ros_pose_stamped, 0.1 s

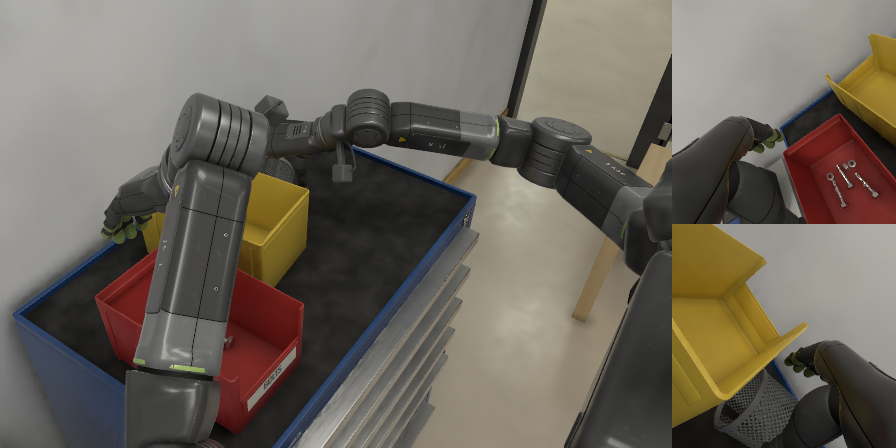R 671 -236 78, 38 -6 -92, 83 47 31, 96, tips 15 -12 123, 21 106 124, 4 106 126, -13 107 122, -28 103 103. L 552 103 244, 0 0 -100, -100 0 0, 96, tips 15 12 123, 21 -106 124, 4 -106 125, -13 -107 122, -28 -104 102. Camera 109 476 770, 38 -64 -66, -84 -54 4
right_pose: {position: {x: 0.6708, y: -0.2365, z: 0.0783}, orientation: {x: 0.509, y: 0.838, z: 0.074, w: 0.181}}
right_gripper: {position: 0.0960}
right_thumb: {thumb_x: 0.0151, thumb_y: -0.0124, thumb_z: 0.1229}
right_index: {index_x: 0.0207, index_y: 0.1056, index_z: 0.1242}
right_middle: {middle_x: 0.0037, middle_y: 0.1061, middle_z: 0.1256}
right_ring: {ring_x: -0.0129, ring_y: 0.1069, ring_z: 0.1219}
right_little: {little_x: -0.0277, little_y: 0.1028, little_z: 0.1031}
left_pose: {position: {x: 0.5516, y: 0.1034, z: 0.2438}, orientation: {x: 0.707, y: -0.708, z: -0.001, w: 0.000}}
left_gripper: {position: 0.0960}
left_thumb: {thumb_x: 0.0150, thumb_y: 0.0120, thumb_z: 0.1231}
left_index: {index_x: 0.0211, index_y: -0.1056, index_z: 0.1242}
left_middle: {middle_x: 0.0040, middle_y: -0.1062, middle_z: 0.1253}
left_ring: {ring_x: -0.0126, ring_y: -0.1069, ring_z: 0.1215}
left_little: {little_x: -0.0282, little_y: -0.1043, little_z: 0.1022}

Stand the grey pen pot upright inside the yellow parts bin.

right_pose: {position: {x: 0.6721, y: -0.2364, z: 0.0639}, orientation: {x: 0.513, y: 0.836, z: 0.073, w: 0.181}}
right_thumb: {thumb_x: 0.0147, thumb_y: -0.0121, thumb_z: 0.1228}
right_index: {index_x: 0.0207, index_y: 0.1057, index_z: 0.1245}
right_ring: {ring_x: -0.0128, ring_y: 0.1069, ring_z: 0.1219}
right_little: {little_x: -0.0279, little_y: 0.1048, little_z: 0.1026}
left_pose: {position: {x: 0.5519, y: 0.1035, z: 0.2437}, orientation: {x: 0.707, y: -0.707, z: -0.001, w: 0.000}}
